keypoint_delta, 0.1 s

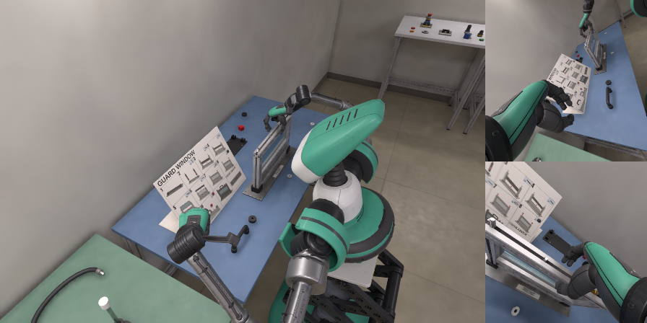R 137 785 1128, 0 100 1, -88 -1 47, 42, tips 15 18 124, 24 75 126, 7 75 125, -10 41 65, -22 40 58. L -120 717 523, -1 97 26, 4 26 -96, 16, tips 15 -31 124, 24 -62 125, 6 -62 125, -10 -41 66, -22 -39 60. Base. Camera 1791, -1 65 76, 100 1 0

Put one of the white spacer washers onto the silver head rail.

R511477504489503511491499493t500500500i500500500m500500500r500500501l500500500 L500500500t500501500i500500500r500500500l500500500 B500500500
